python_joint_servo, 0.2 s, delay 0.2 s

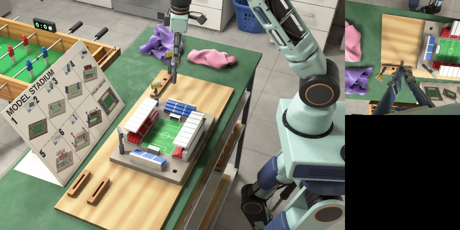R joints 11 36 -40 93 30 59 -63, 448 -329 180, 6 2 -100, -3 100 2, 9. Torso joints 406. Base. Camera 379 912 1016, 5 -74 -67, -100 -7 0
arm.servo_j([0.197, 0.629, -0.705, 1.630, 0.531, 1.037, -1.107])
arm.gripper.move(0.009)
torso.move(0.406)
base.move(0.000, 0.000, 0.000)

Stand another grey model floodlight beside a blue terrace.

arm.servo_j([-0.030, 0.390, -0.864, 1.992, 0.540, 0.916, -0.624])
arm.gripper.move(0.000)
